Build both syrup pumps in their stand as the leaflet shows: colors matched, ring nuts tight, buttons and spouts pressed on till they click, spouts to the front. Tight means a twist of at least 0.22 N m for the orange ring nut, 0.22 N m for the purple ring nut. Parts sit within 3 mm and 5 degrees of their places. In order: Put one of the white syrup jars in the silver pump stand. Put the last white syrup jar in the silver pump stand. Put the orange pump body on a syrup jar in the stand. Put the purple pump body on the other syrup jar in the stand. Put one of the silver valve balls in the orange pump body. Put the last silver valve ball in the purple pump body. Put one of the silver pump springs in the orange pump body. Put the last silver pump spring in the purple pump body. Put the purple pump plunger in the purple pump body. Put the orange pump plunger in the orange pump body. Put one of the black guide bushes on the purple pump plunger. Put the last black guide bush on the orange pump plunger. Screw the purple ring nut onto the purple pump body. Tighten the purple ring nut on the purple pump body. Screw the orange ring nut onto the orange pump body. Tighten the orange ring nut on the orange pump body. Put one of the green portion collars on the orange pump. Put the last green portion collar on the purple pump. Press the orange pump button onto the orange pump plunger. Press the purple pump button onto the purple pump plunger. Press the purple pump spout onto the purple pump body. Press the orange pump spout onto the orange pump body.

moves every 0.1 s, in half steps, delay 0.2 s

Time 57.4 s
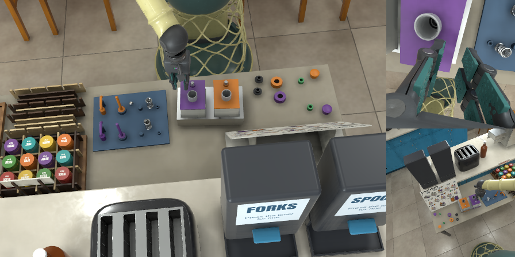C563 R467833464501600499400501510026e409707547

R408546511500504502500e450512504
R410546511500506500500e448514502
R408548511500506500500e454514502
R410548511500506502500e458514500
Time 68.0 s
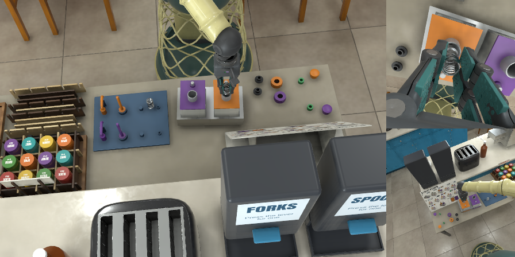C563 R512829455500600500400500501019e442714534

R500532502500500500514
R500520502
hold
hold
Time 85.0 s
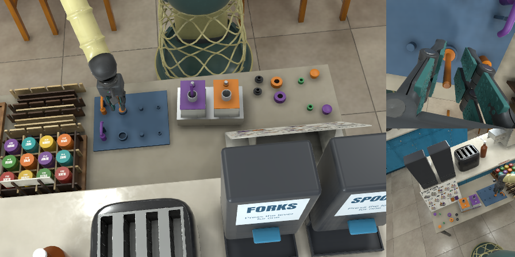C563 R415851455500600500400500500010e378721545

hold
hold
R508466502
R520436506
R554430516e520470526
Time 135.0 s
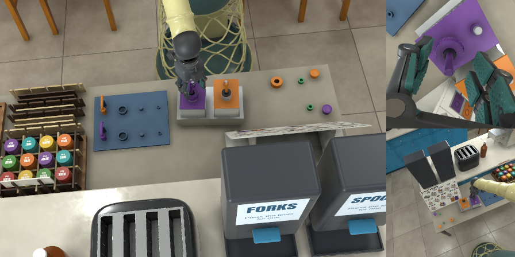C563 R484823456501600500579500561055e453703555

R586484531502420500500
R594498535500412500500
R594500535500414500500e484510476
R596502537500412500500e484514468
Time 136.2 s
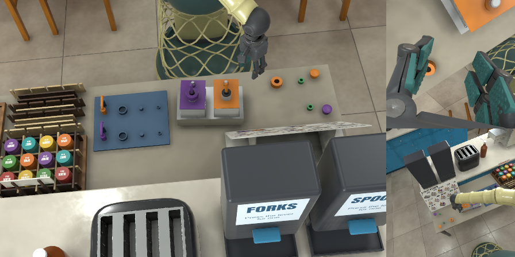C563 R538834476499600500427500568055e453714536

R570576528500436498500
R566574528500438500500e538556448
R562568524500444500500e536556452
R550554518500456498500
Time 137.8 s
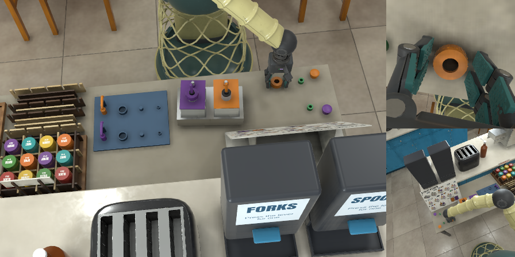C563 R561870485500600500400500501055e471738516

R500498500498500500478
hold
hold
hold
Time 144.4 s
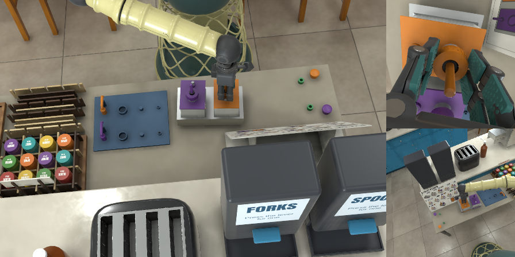C563 R512836455500600500465500406040e405752504

R500502502500604500500e522456524
R500500504500604500500
R500500502500604498500e528454526
R500500504500604498500e530456526
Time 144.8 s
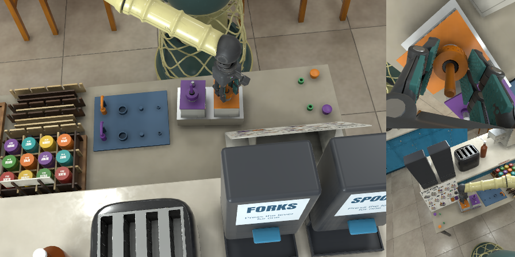C563 R512836455500600500408500460040e410742509

R500500502500604498500
R502502502500604500500e540454532
R502502502500604500500
R500500502500604498500e546456536
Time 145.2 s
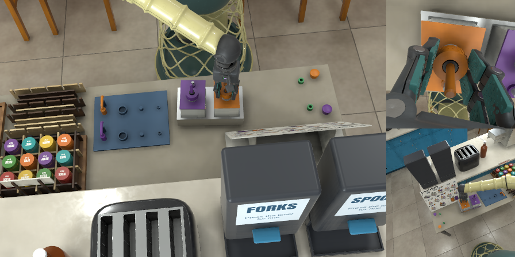C563 R512836455500600500407500538040e418732515

R500500502500604498500
R500500502500606498500e554458540
R502500502500604500500
R502500502500604500500e562464542
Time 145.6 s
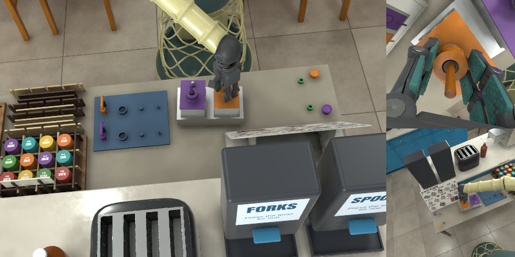C563 R512836455500600500463500593040e429723523

R502500502500604500500
R500500502500604500500e568470544
R500500502500592500500
R500500502500564500500e578478546
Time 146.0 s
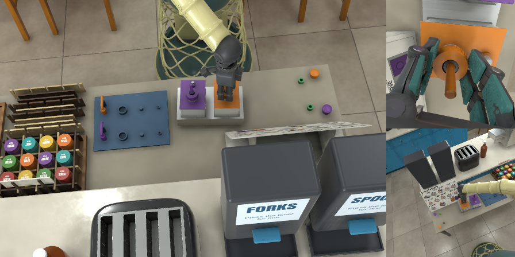C563 R512836455500600500541500591040e444715532

R500500502500536500514e576482544
R502500502500514500512
hold
R498500498500500500500
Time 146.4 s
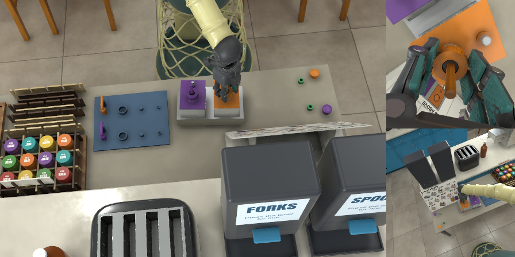C563 R512836456500600500575500566053e457712540

hold
hold
hold
hold
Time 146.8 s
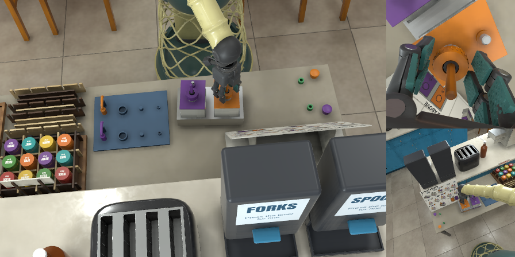C563 R512836455500600500575500566052e457712540

R500500500500456500500
R500500502500410500500e436514464
R498500500500396500500e422520456
R498500498500396500500
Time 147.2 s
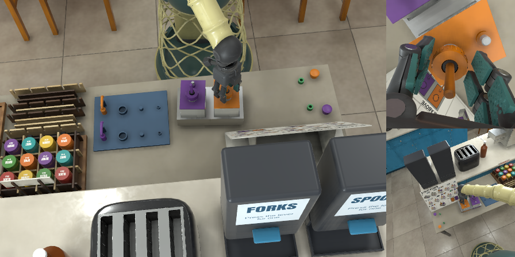C563 R512836455500600500558500582052e450713536

R502498500498396500500e428528456
R502500500498396500500
R498500500500398502500e434538456
R500500500500398502500
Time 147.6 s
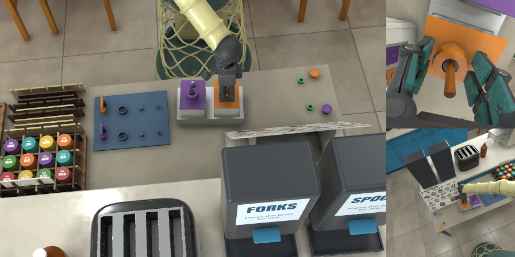C563 R512836455500600500481501598052e435719527

R500500500500396500500e442542458
R500500500500396500500
R500502500500396500500e450548462
R502502500500396502500e454550462
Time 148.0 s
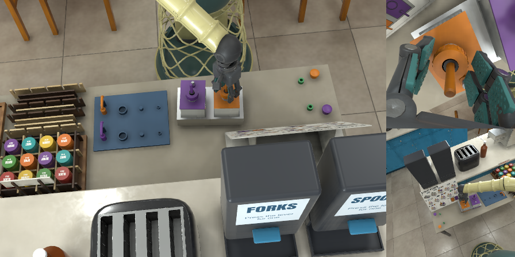C563 R512836455500600500417500555052e422728518

R500500500500396502500
R500500500500398500500e462546470
R502500502500398500500e464550470
R500500500500396502500
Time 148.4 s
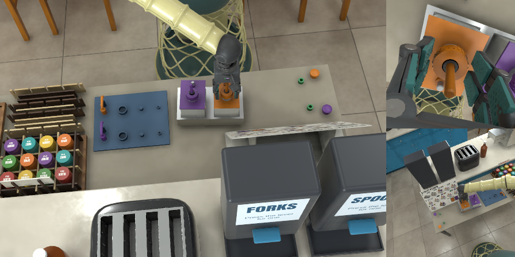C563 R512836455500600500402500479052e412739511

R500500500498396502500e472544474
R502500502500396500500
R500502500500396500500e476546476
R500500500500396500500
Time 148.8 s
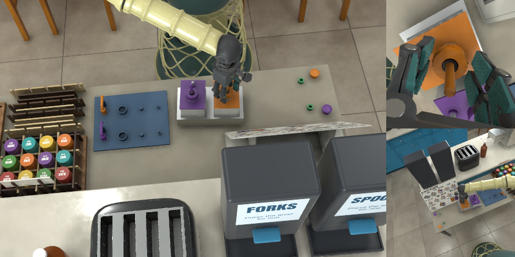C563 R512836455500600500447500415052e406749505

R502500502500396502500e482542480
R500500500498396502500
R500502500498396500500e486538484
R502500502500396500500e486542484
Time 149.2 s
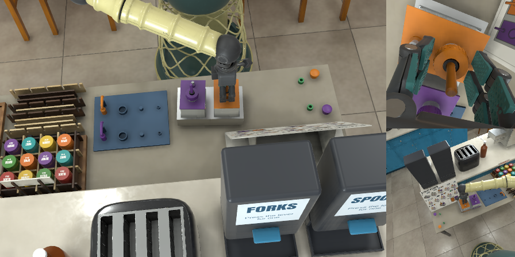C563 R512836455500600500524500403052e402758501

R500500500500396502500
R500500500500396502500e490534486
R500500500500396500500
R500500500500396500500e494536486
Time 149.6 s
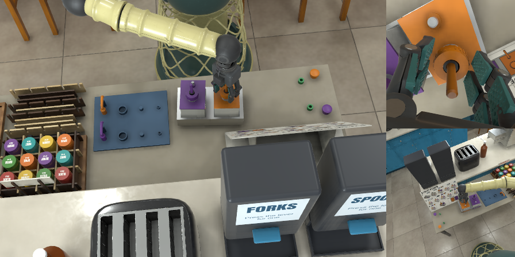C563 R512836455500600500587500450052e400766497

R500500500498396500500
R502502502498396502500e494532490
R502500502498396502500
R500500500500400502500e496530490
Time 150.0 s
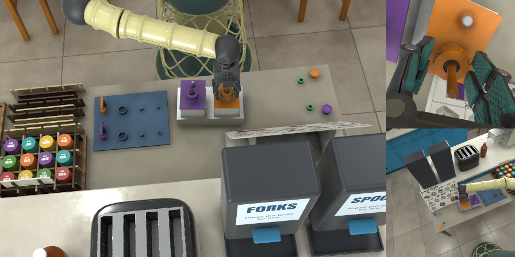C563 R512836455500600500596500527052e398773495

R500500500500426500500
R500500500500456500500
R500500500500480500500
hold
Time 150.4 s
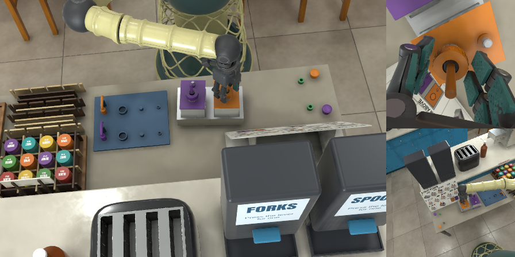C563 R512836455500600500561500579052e397777494

hold
R500500500500500500480
hold
hold
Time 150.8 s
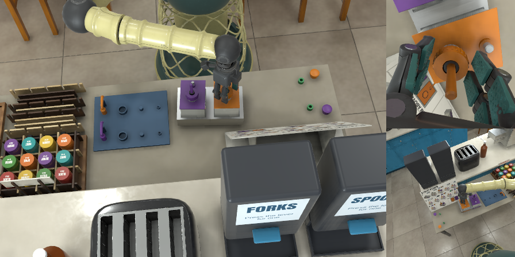C563 R512836455500600500557500582052e397777494

hold
hold
hold
R500500500500546500500e502492502
R500500500502590500500
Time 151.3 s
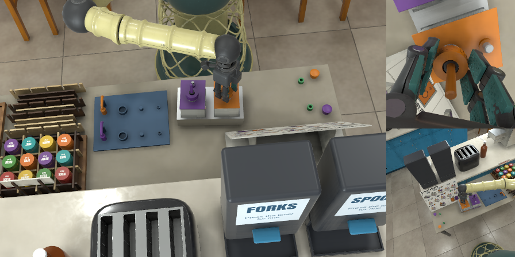C563 R512836455500600500557500582041e397777494

R500500502502604500500e504470510
R502500502500604500500e504476508
R502500500500604498500
R500500500502604498500e504468512
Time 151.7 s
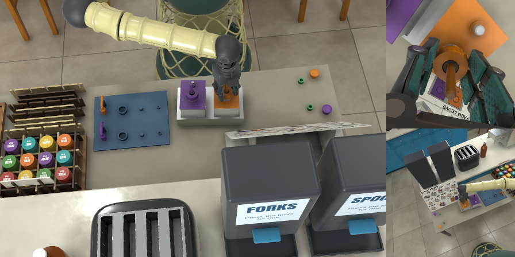C563 R512836455500600499597500523041e399772495

R500500500502604498500e506472510
R500500500502604498500
R500502500500604498500e508466514
R500502502500604500500e508468514
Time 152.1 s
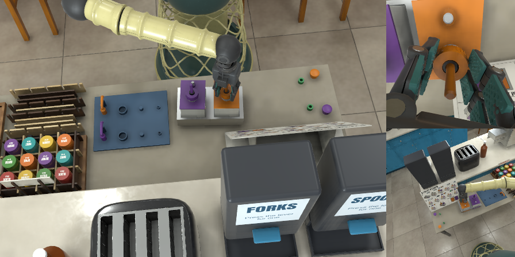C563 R512836455500600500584500446041e400764498

R500502500500604500500
R500500502500604498500e510464516
R500500502500604498500
R500502500500604498500e514462518
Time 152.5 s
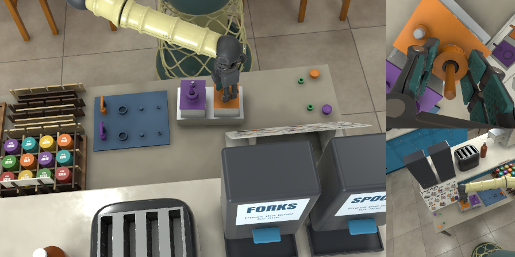C563 R512837455500600501520501402041e403757501

R502502502498606500500e516462520
R502502502498606500500
R500502502500604500500e522454524
R500500502500604498500
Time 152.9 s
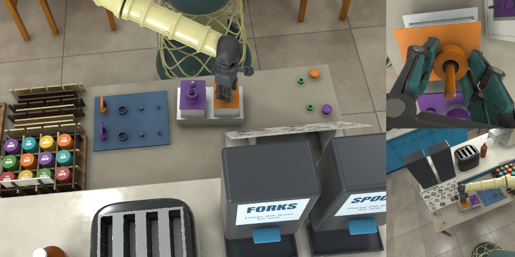C563 R512837455500600500443500418041e407748506

R500500502500604500500e526456526
R500500502500604500500
R500500502500604498500e534454530
R500500504500604498500
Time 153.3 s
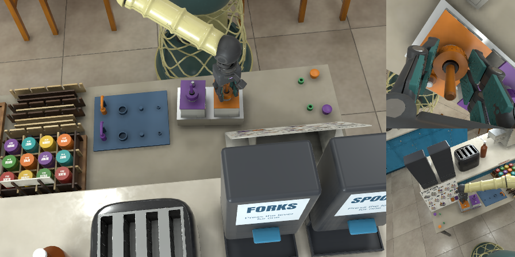C563 R512837455500600500401500483041e414738511

R500502504500604500500e542454534
R500502502500604500500
R502502502500604500500e550458538
R502502502500604498500
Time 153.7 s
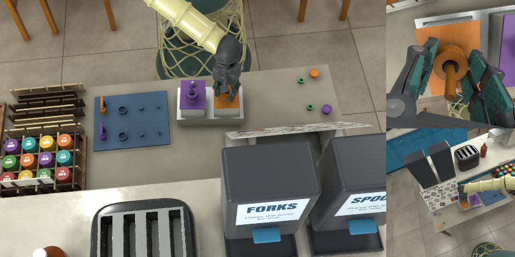C563 R512837455500600500419500559041e423728518

R500500502500604498500e556460542
R500500502500604498500
R502502502500604500500e566464542
R502502502500604500500
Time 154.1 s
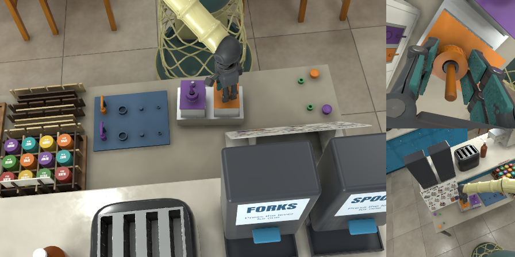C563 R512837455500600501486499599041e436719527

R500502502500604500500e570474544
R500502502500598500500
R500502502500572500500e568484540
R500502502500544500514e560488534
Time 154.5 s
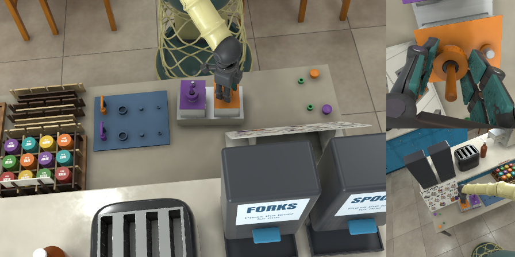C563 R512837455500600500560500580041e451714536

R502502502500520500511
R500500500
hold
R500498500
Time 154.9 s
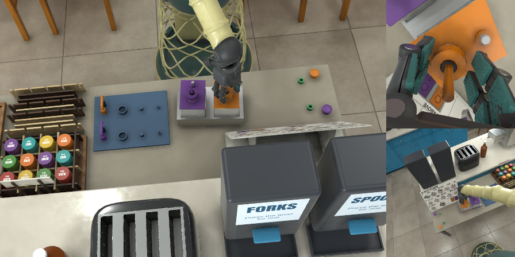C563 R512837455500600500575500566052e459712540

hold
hold
hold
R500500500500454500500
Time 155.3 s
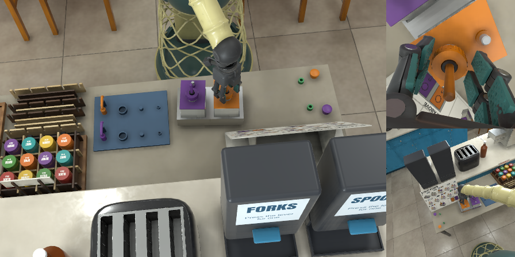C563 R512837455500600500575500566052e459712541

R500500500500408502500e434512464
R498500500500394500500
R500500500500394500500e422522454
R502500500498394500500
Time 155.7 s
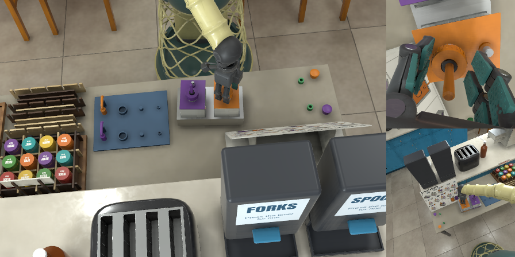C563 R512837455500600500530500596052e448714534

R500500500500394500500e428532456
R500500500500394502500e430540454
R500500500500392500500
R500500500500392500500e440542458
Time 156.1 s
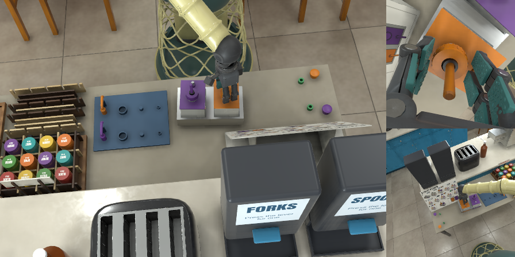C563 R512837455500600500450500587052e432721525

R500500500500394502500e444544460
R502500500500394502500
R502502500500392500500e452548464
R500500502500392500500
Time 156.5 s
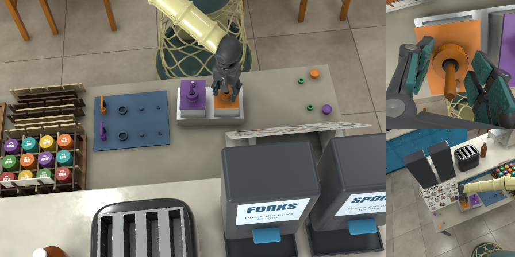C563 R512837455500600500403500522052e420731516

R498500500500394500500e458550466
R500500500500394500500
R500502500498392500500e468548470
R502500502498392502500e470550472
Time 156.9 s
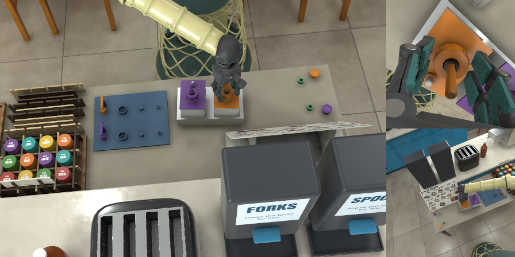C563 R512837455500600500417500444052e411741509

R500500502500394502500
R500502500500394502500e478544478
R502500500500392500500
R502500500500392500500e482544480
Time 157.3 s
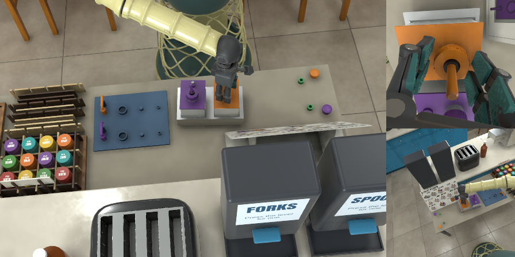C563 R512837455500600500485500401052e405751504

R500500500498394502500
R500502500498396502500e486540482
R502500502500396500500
R500502500500398500500e488538484
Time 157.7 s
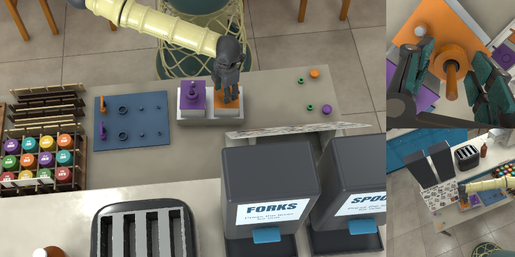C563 R512837455500600499562500422052e401760500

R500500500500398502500
R500500500500398502500e492534488
R502500500500398500500e492540486
R498502500500398500500
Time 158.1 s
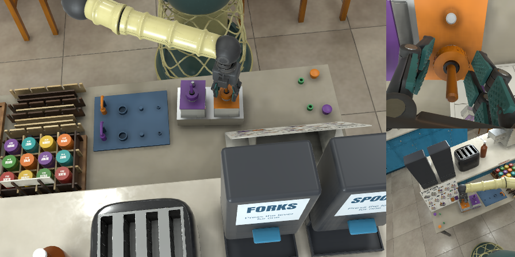C563 R512837455500600500599500489052e399768497

R500500500498398500500e494528490
R502498502498416500500
R500500502500446502500e500518494
R500500500500472502500
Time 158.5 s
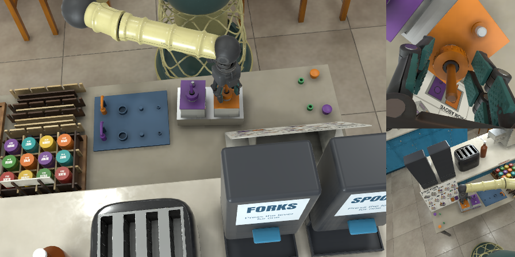C563 R512837455501600500582500558052e398774495

hold
hold
R500500500500500500480
R500500500
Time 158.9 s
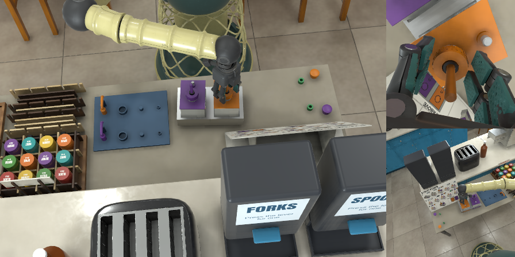C563 R512837455500600500574500568052e398776494

hold
hold
hold
hold
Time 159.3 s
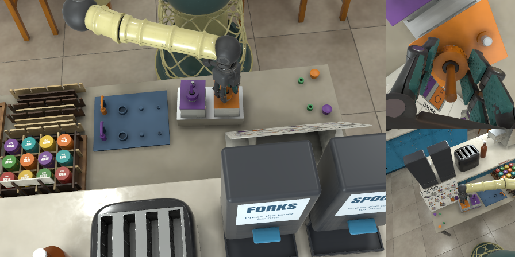C563 R512837455500600500574500568041e398776494

R500500500500544500500
R500500500500588498500e502476508
R500500502500602498500
R500500500500602498500e506472510
R502500500500604500500
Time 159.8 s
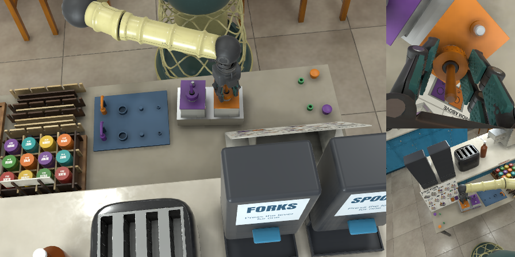C563 R512837455500600500598500522041e399771496

R500500500502604500500e508470510
R500500500500602498500
R500500500500602498500e506468514
R500500500500602498500
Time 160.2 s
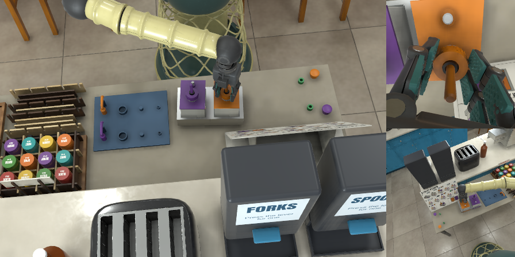C563 R512837455500600500584500446041e401764498

R500500500500602500500e510464516
R500500502500604500500
R500500502500604498500e514462518
R500500502498602500500e514464518
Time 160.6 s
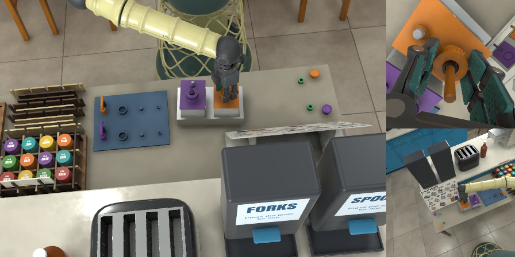C563 R512837455500600501521501402041e403756502

R500502502500602500500
R500502502500602500500e522456522
R500502502500602500500
R500502502500604500500e526456526
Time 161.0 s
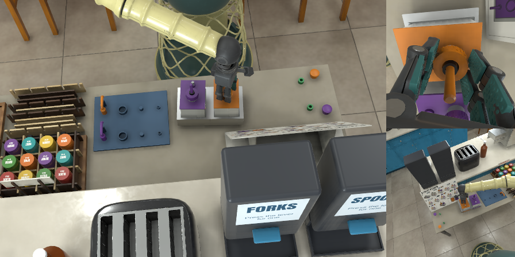C563 R512837455500600500445500416041e408747506

R500502502500604500500
R500502502500602500500e532454528
R500500502500602500500
R500500502500602500500e538454532
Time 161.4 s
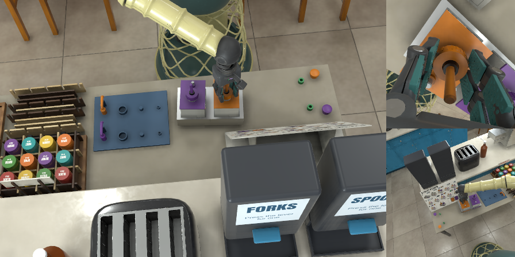C563 R512838455500600500402500480041e414737511

R500500504500602500500
R500500502500604500500e546456536
R502502502500602500500
R502502502500602500500e556460540
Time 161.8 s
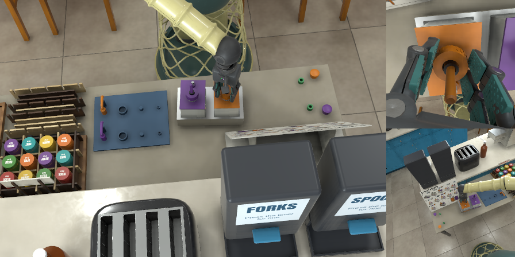C563 R512838455500600500417500555041e424728519

R502500504500604498500
R500500502498602498500e560462542
R500502502498602500500
R502502502500602500500e568472542
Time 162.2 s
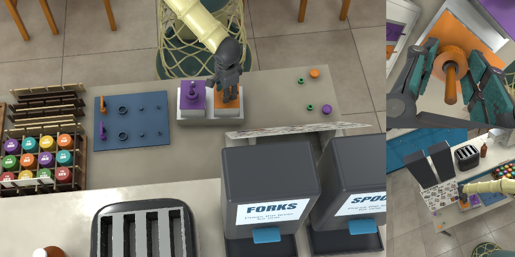C563 R512838455500600500481500598041e437719527

R502502502500598500500
R500500502500572500500
R500500502500542500500
R500500502500520500500e528492516
